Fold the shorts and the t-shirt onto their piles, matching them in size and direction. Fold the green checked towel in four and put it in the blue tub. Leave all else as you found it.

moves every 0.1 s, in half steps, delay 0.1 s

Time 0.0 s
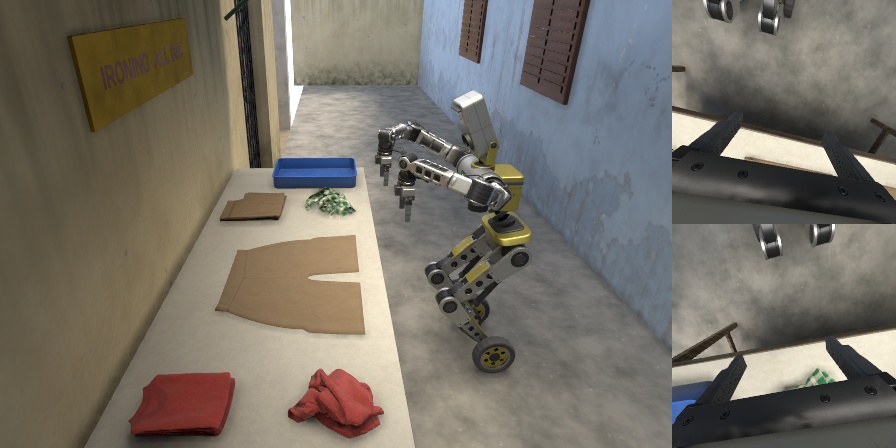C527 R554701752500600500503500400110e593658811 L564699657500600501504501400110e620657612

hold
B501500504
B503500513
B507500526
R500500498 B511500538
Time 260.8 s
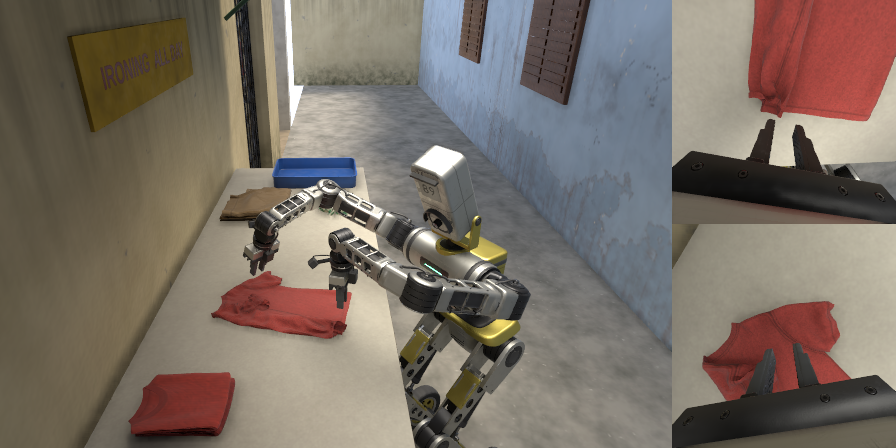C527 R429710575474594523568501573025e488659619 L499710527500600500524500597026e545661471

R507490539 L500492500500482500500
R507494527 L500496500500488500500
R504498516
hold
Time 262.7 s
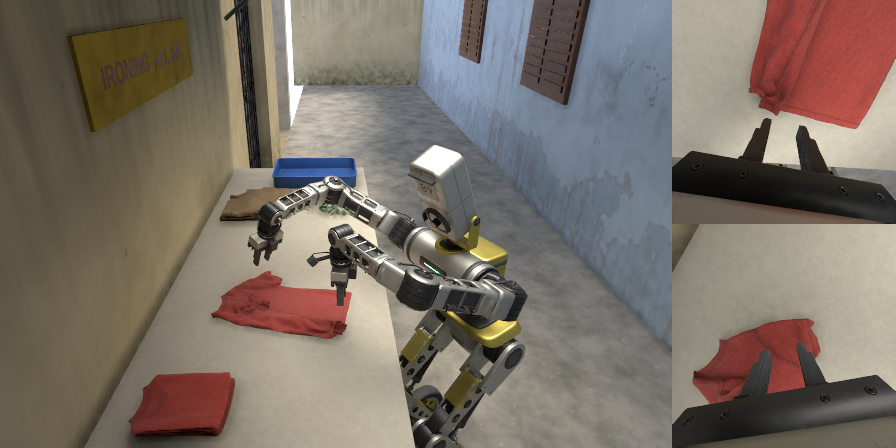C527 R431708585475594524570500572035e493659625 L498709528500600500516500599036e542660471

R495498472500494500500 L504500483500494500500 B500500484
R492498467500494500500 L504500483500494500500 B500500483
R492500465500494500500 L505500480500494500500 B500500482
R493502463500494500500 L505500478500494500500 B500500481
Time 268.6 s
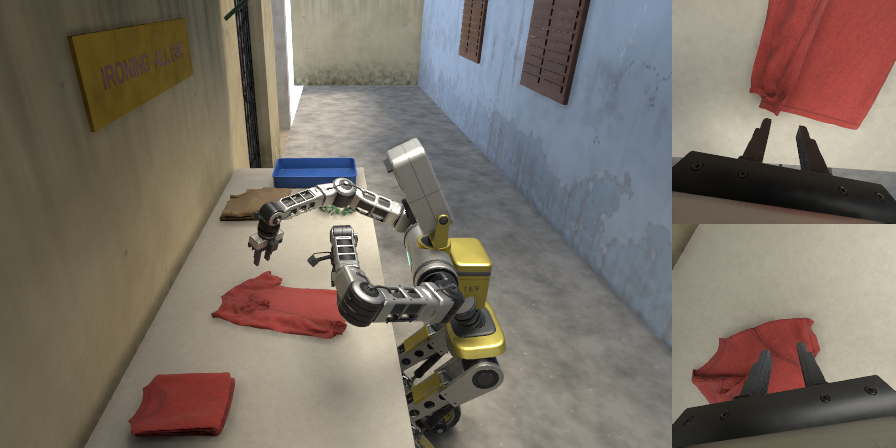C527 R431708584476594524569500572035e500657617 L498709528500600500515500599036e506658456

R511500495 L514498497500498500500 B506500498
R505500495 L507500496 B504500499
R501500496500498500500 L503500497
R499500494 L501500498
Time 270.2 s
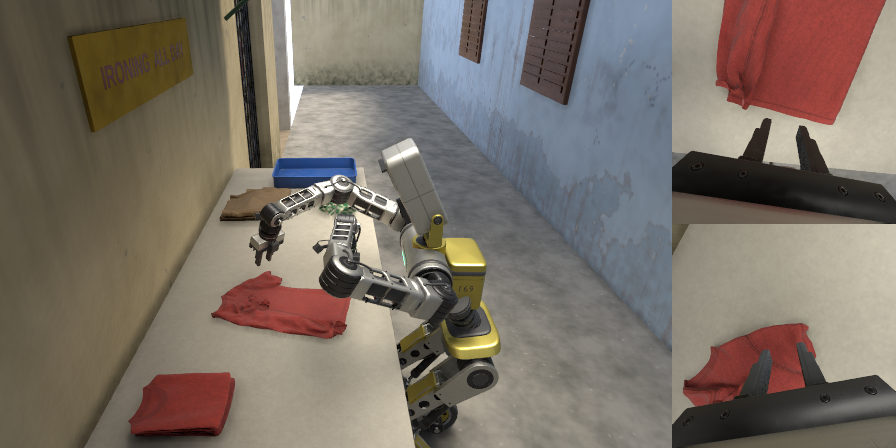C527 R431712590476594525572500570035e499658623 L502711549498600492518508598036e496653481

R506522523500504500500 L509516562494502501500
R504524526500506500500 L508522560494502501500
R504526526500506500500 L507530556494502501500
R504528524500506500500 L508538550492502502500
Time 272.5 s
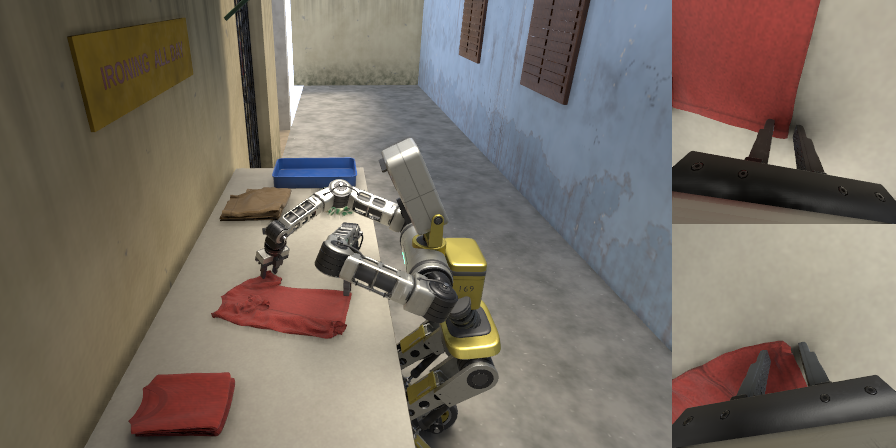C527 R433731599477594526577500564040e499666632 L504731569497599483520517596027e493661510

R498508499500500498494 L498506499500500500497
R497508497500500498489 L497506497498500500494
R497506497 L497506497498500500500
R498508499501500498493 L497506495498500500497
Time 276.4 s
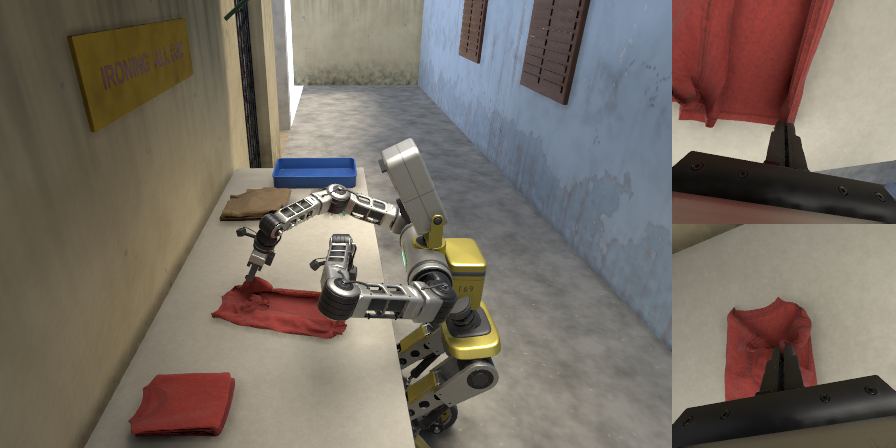C527 R423712559459591503506500600004e495663611 L500722549504598520520480596002e496665466

R494522456500472502500 L495512481512500497500
R490526459500470502500 L495516481514500497500
R493530463499470502500 L498518482514500497500
R495530470499472502500 L499518486514500497500
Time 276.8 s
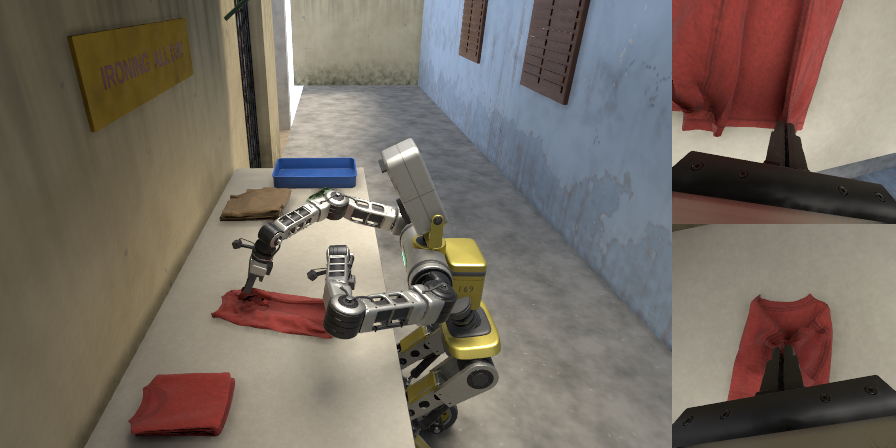C527 R422718550458591493484500599004e494667607 L499725545506595530519470593002e499671457

R496530476499476502500 L500518490512500497500
R496524483499482502500 L498514492508500500500
R498518490500486502500 L499510494506500499500
R499510496 L500506498
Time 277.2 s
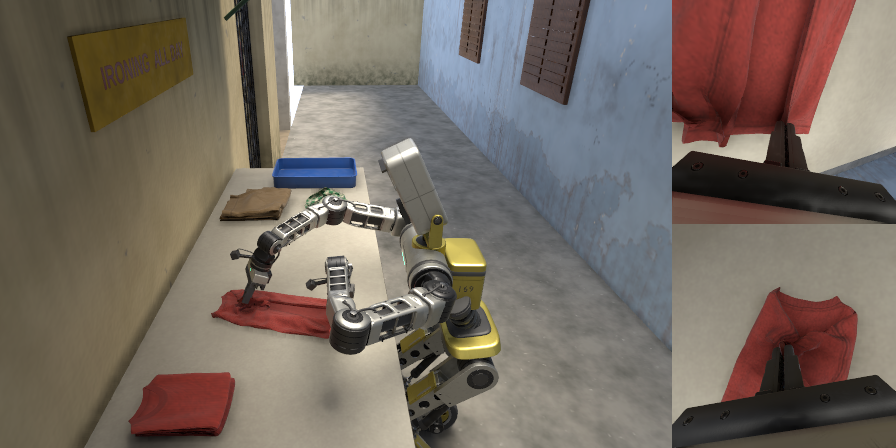C527 R421723546458590487469500595004e493671607 L499728543508593536519463591002e502675451

hold
R500500500
hold
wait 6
R500500500502502501500 L500500498506500501500
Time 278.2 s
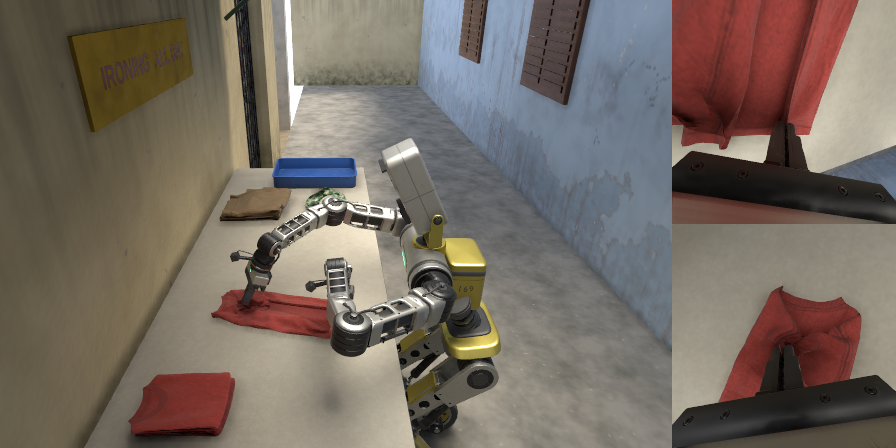C527 R421724546458590487469500595004e493671607 L499729543508593536519463591002e502676451

R500502498507504502500 L500500498514500499500
R501504496514506505500 L499500496519500495500
R499504496518508506500 L499500496523500494500
R499502496518510506500 L500502498527500493500
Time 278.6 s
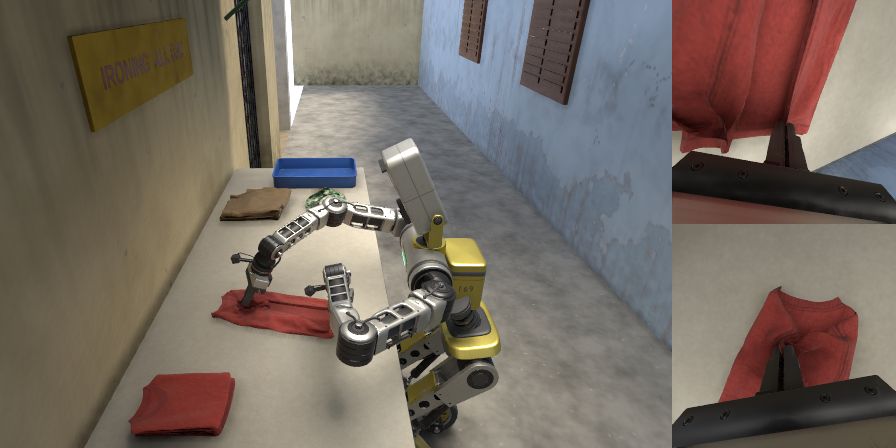C527 R421724546456589495473492596004e493671604 L499729542510588546518453586002e505679447

R499502496518510506500 L500502498528500495500
R500502498515508504500 L499500496522500497500
R500502498511504503500 L499500496514500497500
L500500500508500498500
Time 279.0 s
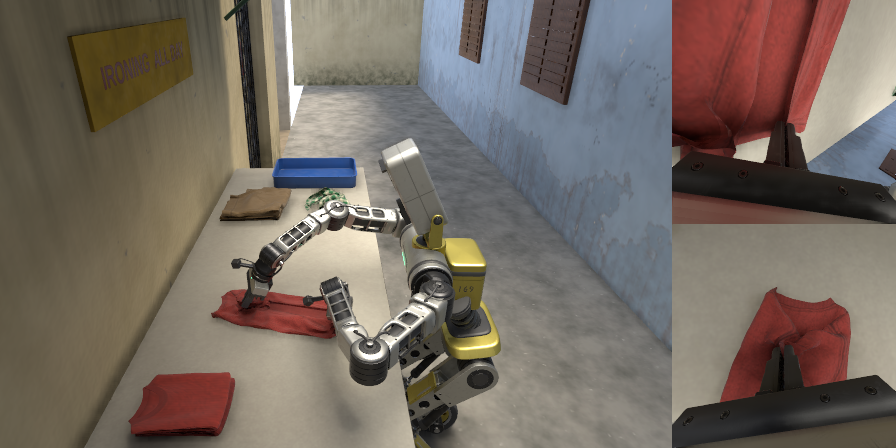C527 R421725545452587509479479595004e494670594 L499729541513577562516437576002e513686439

hold
hold
hold
R500500500500500500507 L500500500500500500510
R500498498 L500498498500500498508
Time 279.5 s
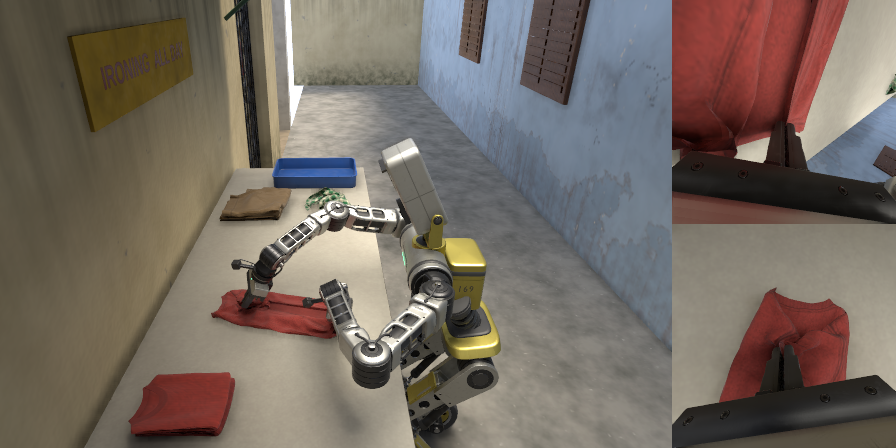C527 R421725545452587510480478595004e494670594 L499729542513577563516436575002e513686438

R499494496500500500513 L499494496500500498512
R500484492 L497484486
R501470485 L496474476
R502456481500498498500 L494468466498498500500
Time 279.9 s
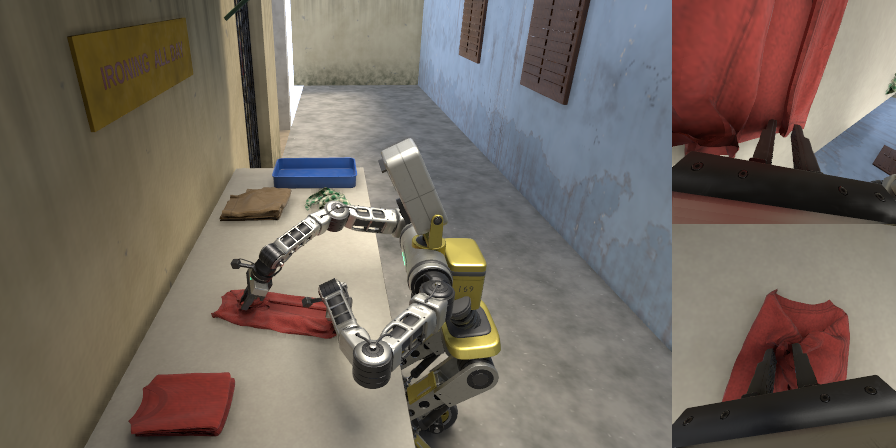C527 R421722544452587510480478595024e495669592 L498726539513577563515436575022e515685436

R504452481500496498500 L493466461497494497505
R508458490501488496500 L493470463492486492500
R514472499502480491500 L494474468487478489500
R524478505500478490500 L495478472487474487500
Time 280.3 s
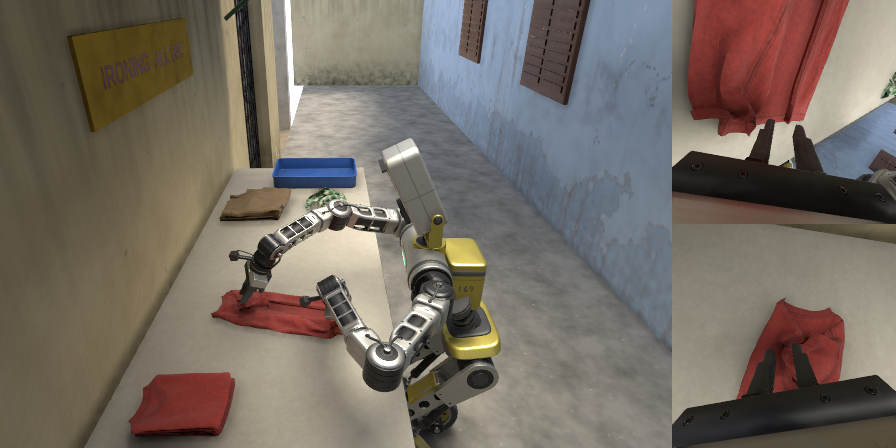C527 R422713540454589507473478594024e496666591 L497719531512579560507439579027e521682433

R534480506500478490500e501472539 L496482474486474485504
R544484510502478489500 L496484476484474485500
R549486515502476489500 L497486480484474485500
R558488519500476490500 L498488482487474487500e501480504
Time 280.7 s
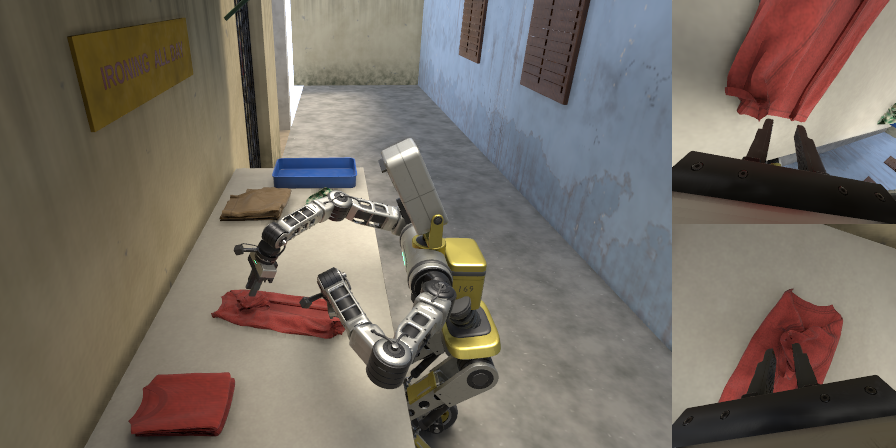C527 R430709542460592500455481587024e496660601 L496715526509584553484448584031e522679432

R563490524500478492500 L498488484487474487500e501476504
R566492525500480492500 L499490488487476487500e497480505
R562494528502482491500 L500494492487480489500e492486508
R557498530502486491500 L499498496489482490500e491492506
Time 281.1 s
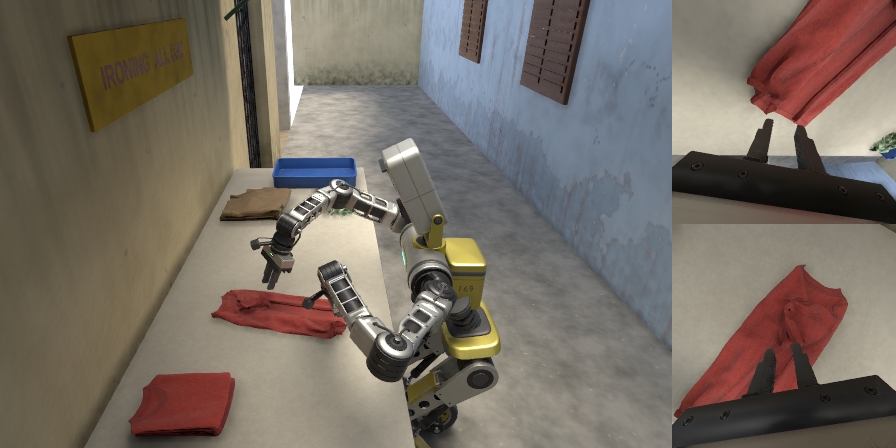C527 R444707548467594494440484578024e498656615 L496713523508588546463460584031e521675433

R552498527500488492506 L499498496492484492505
R540500521501490494500 L500498498495488495500
R527500516501494496500 L500500500495494497500
R514500509 L500502500497498497500
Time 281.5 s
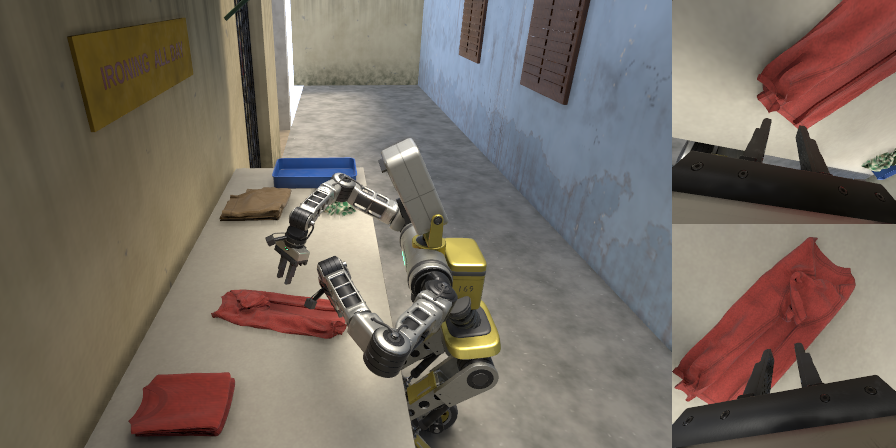C527 R454706553472596492433486573030e500655623 L496712522508590542452466581036e520674434

hold
R500500500500500500500 L500500500
hold
hold
hold
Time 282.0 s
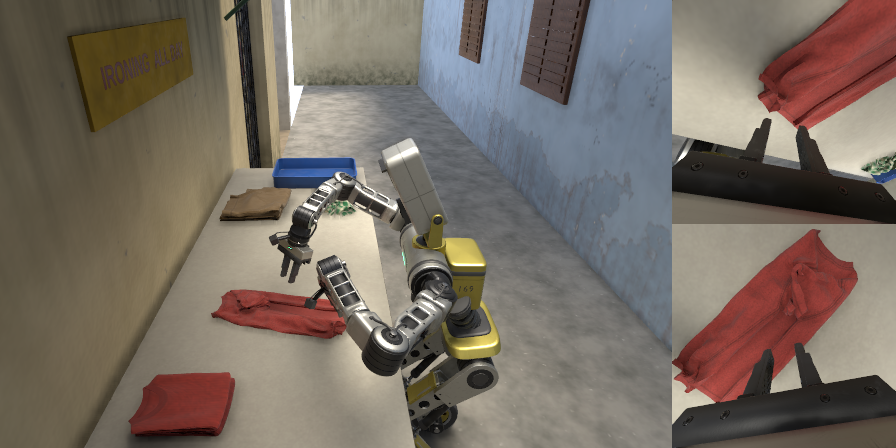C527 R455706554472596492432486572030e500655624 L496713522509591541452468581036e520674434

R510500500500496500500 L500500498500496500500
R525502500500494500500 L499500496498490500500
R539500501500490500500 L501500496496486499500
R551500500500486500500 L501500494495484497505
R559502498498484500500 L499502494495480497500
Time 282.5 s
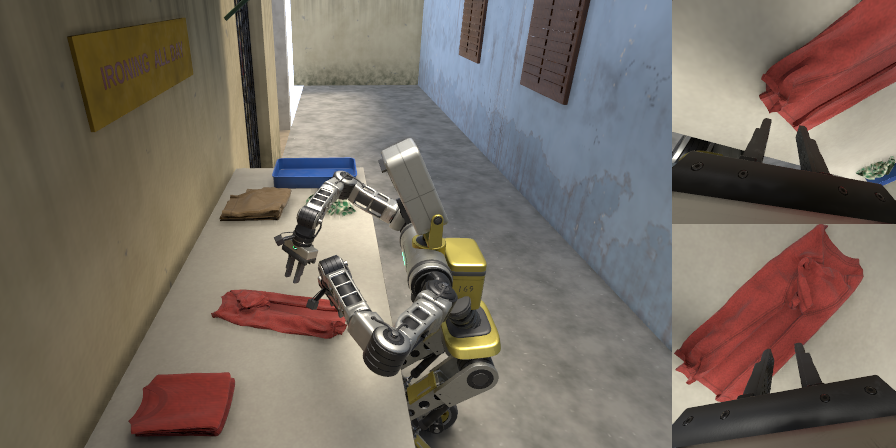C527 R462706554473596490428486568030e502654628 L496713521507591540445470578037e521673434

R565506497498482500500 L498502492495476495500
R567508498500480500500 L500502492495472495500
R567508498500478500500 L498504492493472496505
R567510496500478500500 L498506492493470496500
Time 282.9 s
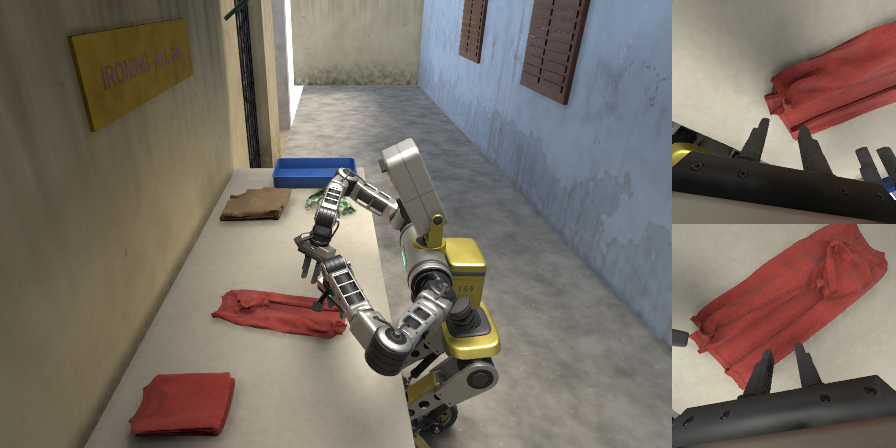C527 R474707553473595486420486559030e503654632 L495713520503593538432474568041e522673433

R563512497500478500500 L499506494493470496500
R559514496500476498500e507498511 L499506494493470496500
R554516495500476498505 L499508494493470496500
R550520494500478500500 L497510495493470496500
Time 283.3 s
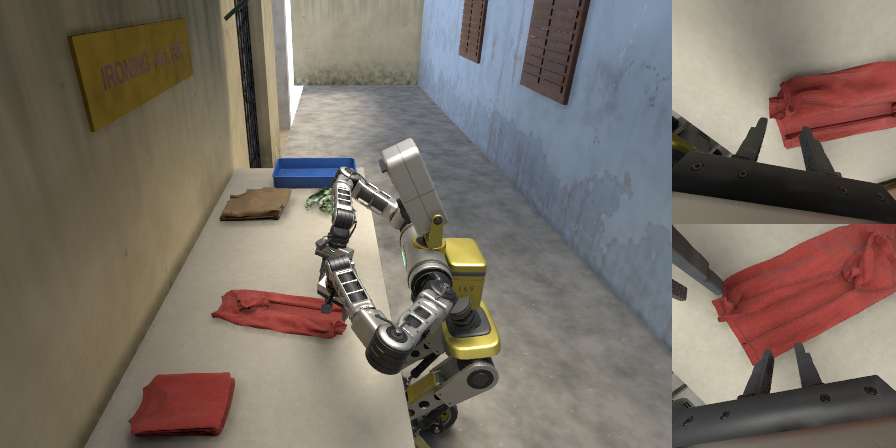C527 R490711553477595481410486542030e505654635 L495715518498595532415481550046e522671434

R546524493500478502500 L497514497495470497500
R540538495503478503500 L498524499496468499500
R535550494503480503500 L497534497496470501508
R523554494502486501500 L498540499498478500500e497504503
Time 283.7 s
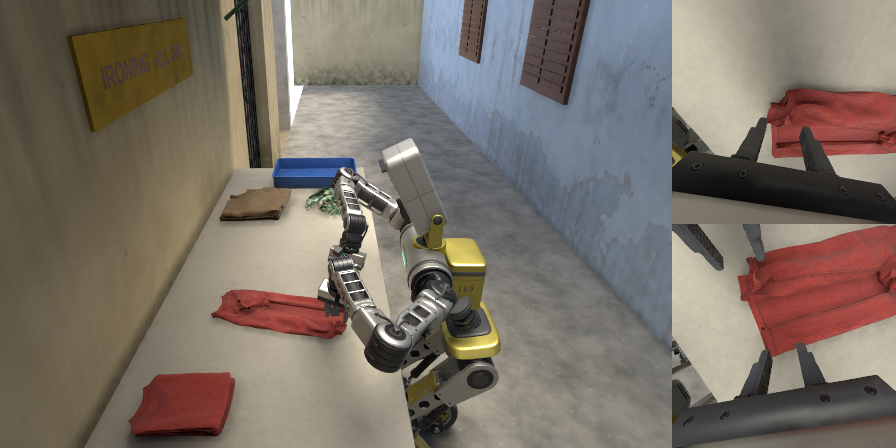C527 R500718551478595478405484526035e503656634 L494719518492596527406484529046e521671434

R512550497502492501500 L498542500498486500500e496502501
R504542499 L498536500498494500500
R502530500500498500500 L500528500500498500500
R500516500 L500516500
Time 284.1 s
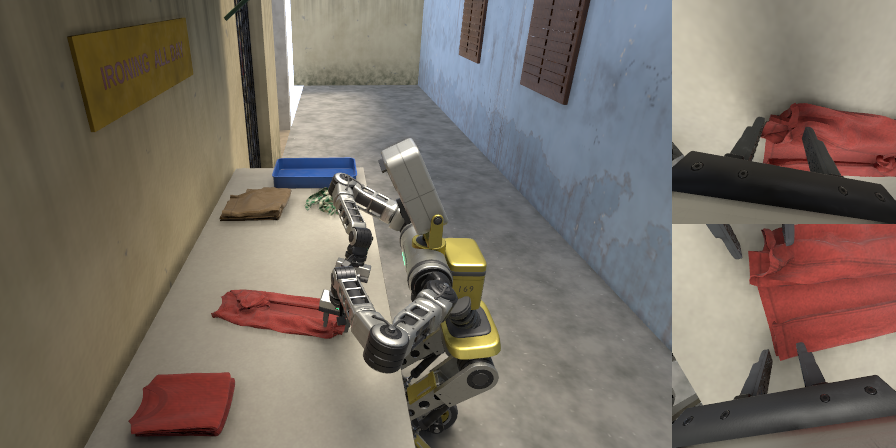C527 R502727551478595478404482521035e501660632 L494726517489596525403484521054e520672435

hold
hold
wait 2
R500502500 L500502500
R498504500 L500506500
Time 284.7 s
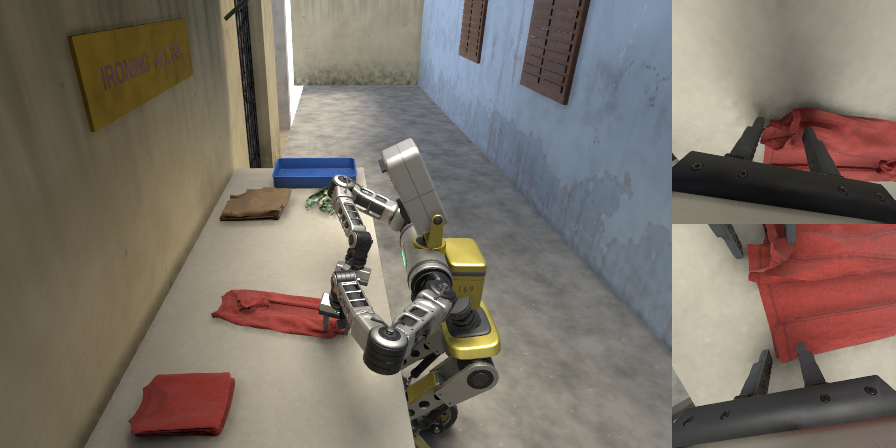C527 R502729551478595478404483520035e500661632 L494729517489596525403484520054e520673434

R498510500 L500510500
R498512499 L500512500
R500510498 L500510500
R500506500 L500506500
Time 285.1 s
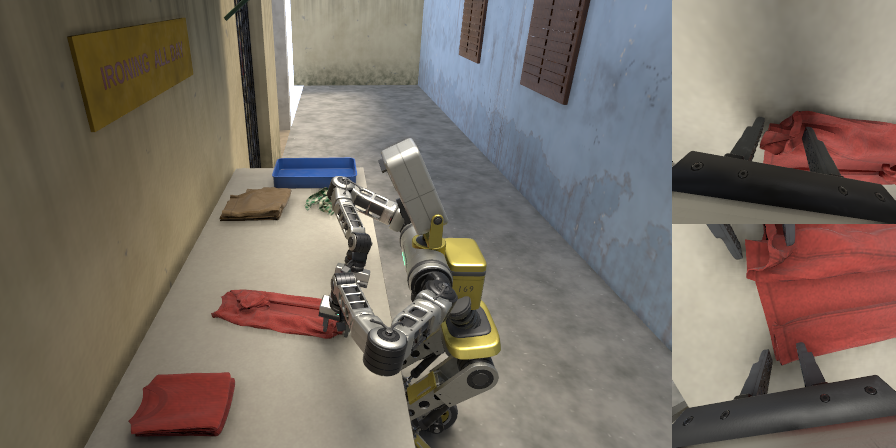C527 R502731550478595478404483520035e500662631 L494730517489596525403484520053e520674434

L498506500
hold
hold
R498506500500500500497 L496506501500500500493
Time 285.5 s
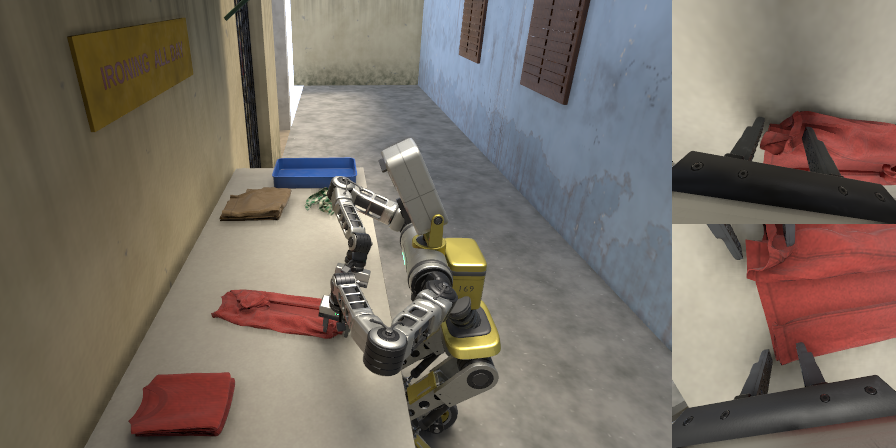C527 R502731550478595478404483520035e500662631 L494731517490596525403485520054e520674435

R496506501500500500493 L494506501500500500486
R494506501 L490506502
R492506500500500500495 L490504502500500502491
L486504503500500502490
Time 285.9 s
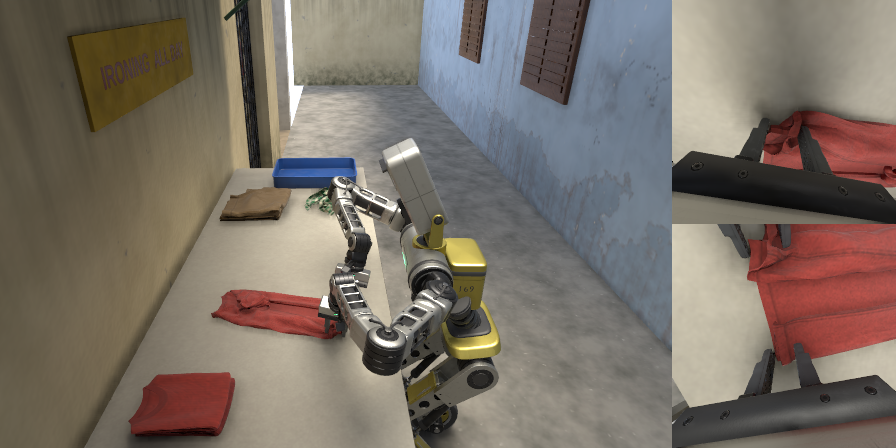C527 R502731551479595478403483520023e500662632 L493731518490596525403485520031e519674435

R492506500500502502495 L490504502500500502493
R490506500 L490504502
R492504500500500502496 L492502502500500502493
R490504500 L490504502
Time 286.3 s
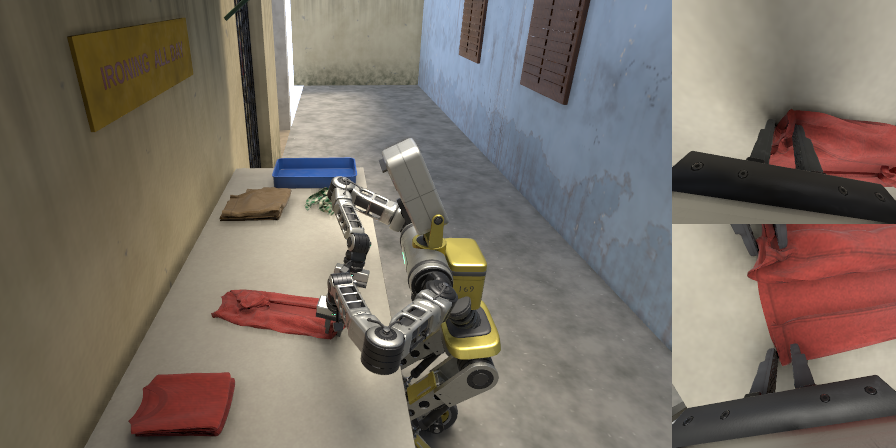C527 R501731551479595478404483520016e500662632 L492731518490596525403484521018e518674436

R492504500500500502495 L492502502502500500492
R492504502 L488502503
R494504501500500500494 L492502502500500500495
R490504502500500500494 L492502502500500500495
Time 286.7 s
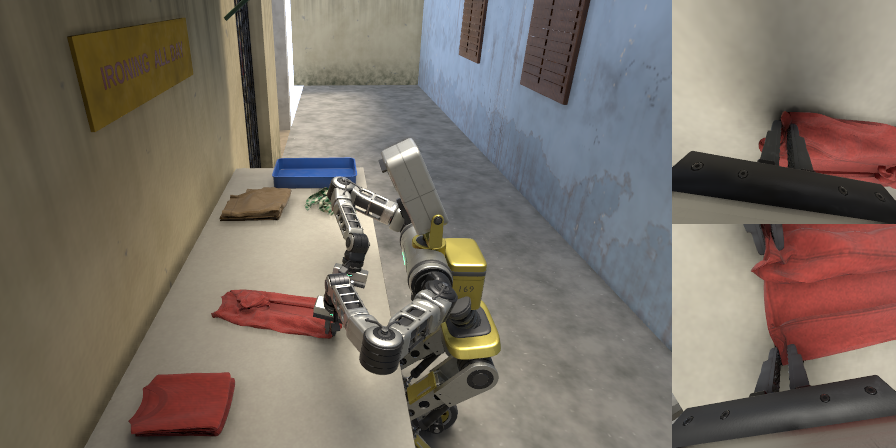C527 R500731551479595478404483520004e500663632 L490731518490596525403484520005e517674436

R490504502 L490502502
R492506502 L492502502
hold
L498502500498500500490
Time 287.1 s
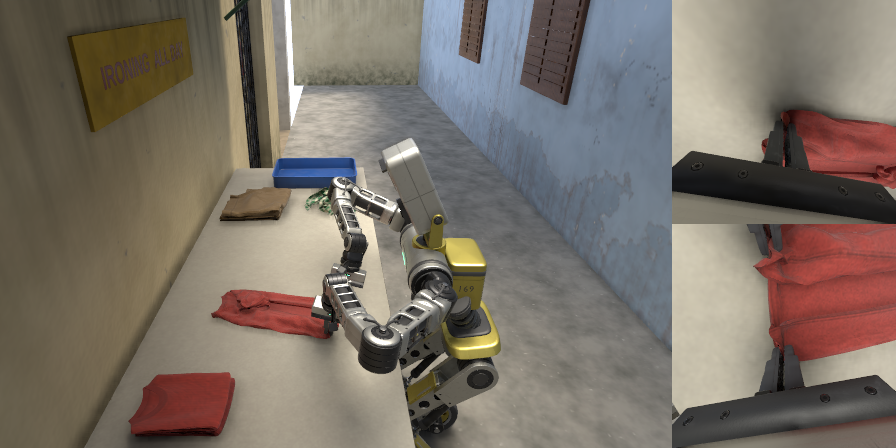C527 R499731551479595478403483520004e500663633 L489731519490596526403485520005e517674437

hold
L498502499500500500500
hold
hold
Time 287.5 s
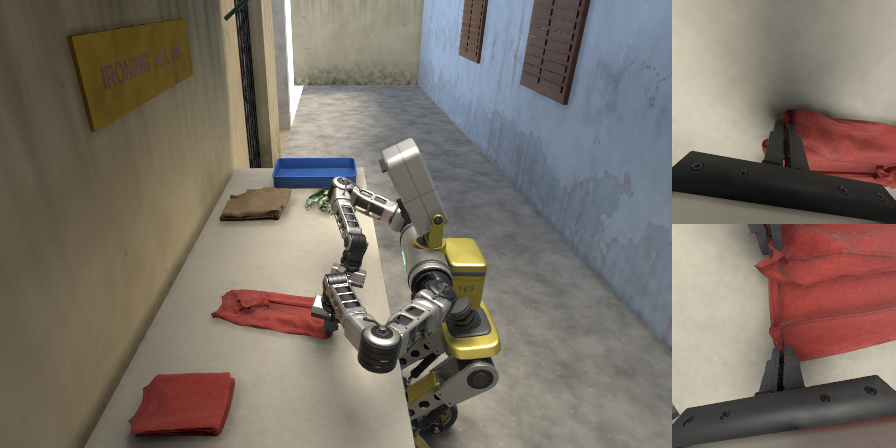C527 R499731551479595478403483520004e500663633 L488731519490596525403484521004e517674437

hold
R494494501 L496492501
R492480502 L494480501
R488464503500500502500 L491466504500500502500
R484454504e515472511 L487456505
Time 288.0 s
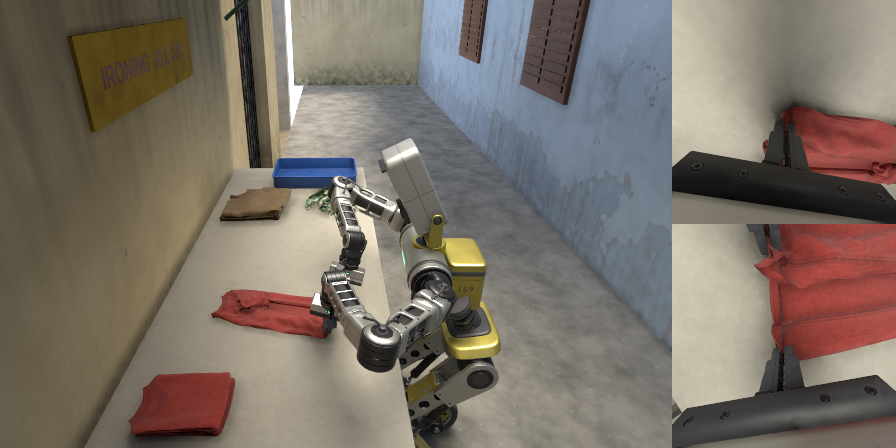C527 R497727551478595478404482520004e501661634 L487727519489596525403484520004e517673437

R479446505 L479450505
R472442505500500502500 L473448507
R465444506 L469450508500500502500
R459450510 L465454506
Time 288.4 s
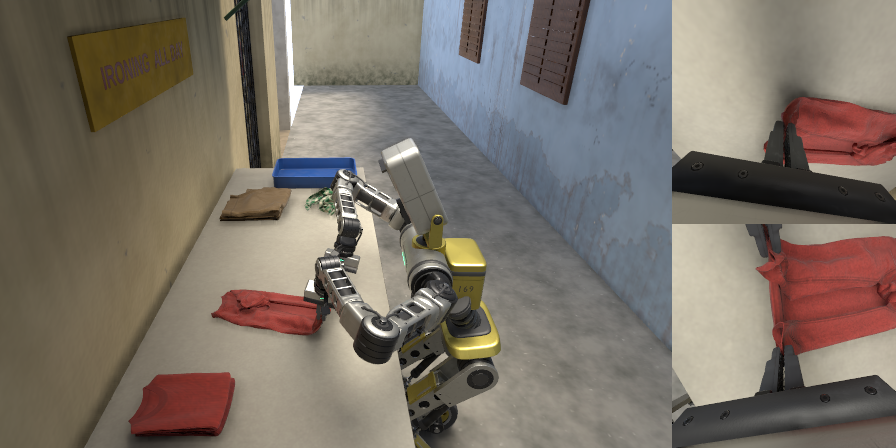C527 R491715553477595478404481520004e504656636 L482716520489596525404483520004e515668440

R457452510 L459456508500500502500
R455452509500500502500 L457458508e487474522
R453454509 L457458510500500502500e485476524
R449458512500502502500 L455460511
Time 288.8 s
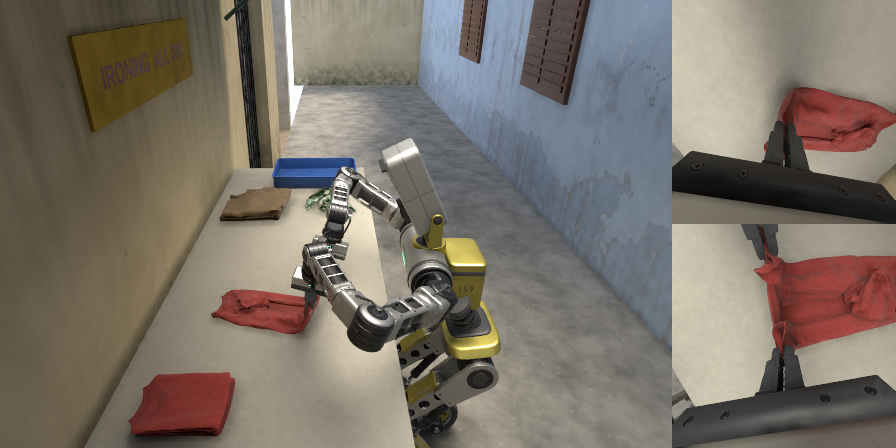C527 R481704555477595479404481520004e506655638 L472706522488596526404482521004e511664445

R447460511 L453464509500500502500
R447462511500500502500 L451464510501500504500
R447464511 L449466510
R445468511500500502500 L449468510
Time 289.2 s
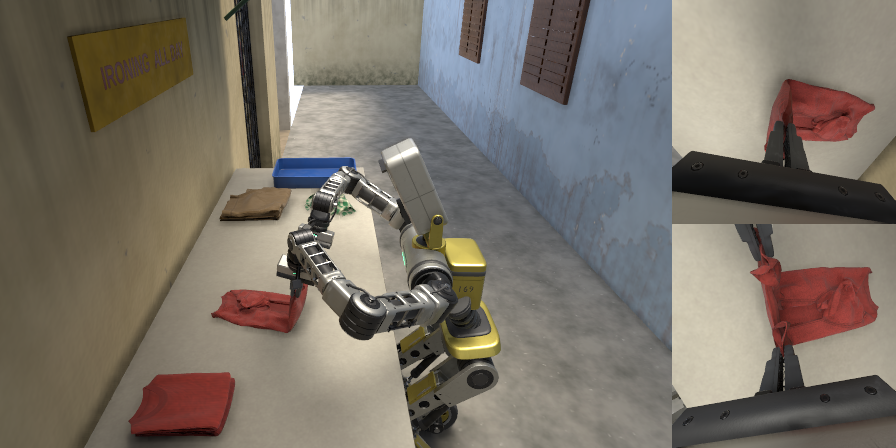C527 R469695557476595479404480520004e506654636 L461698524486596526404481521004e507661451

R443470512 L447472511500498502500
R441474512500500502500 L445476511
R439484513 L443486512500500502500
R437496513501500504500e492502485 L441496512
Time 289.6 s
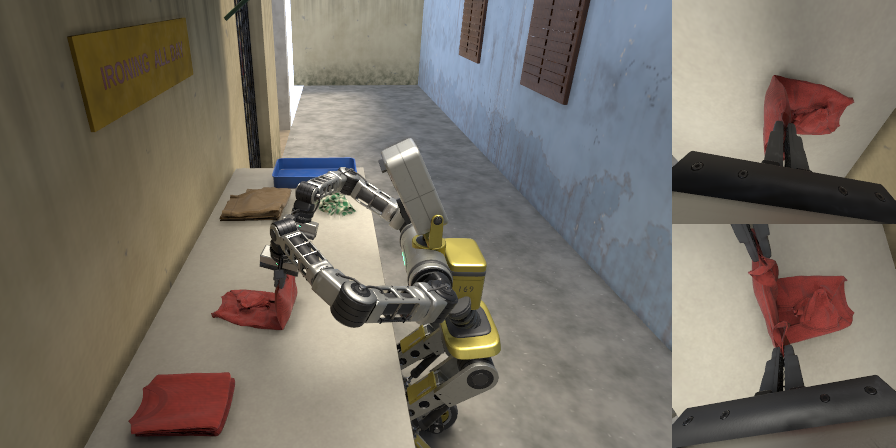C527 R456690560475595479404479520004e504655633 L449693527486595526404480520004e502659459

R441508512 L445506511499500504500
R449512512 L453512511
R461514507 L465514506
R472512505 L476512504
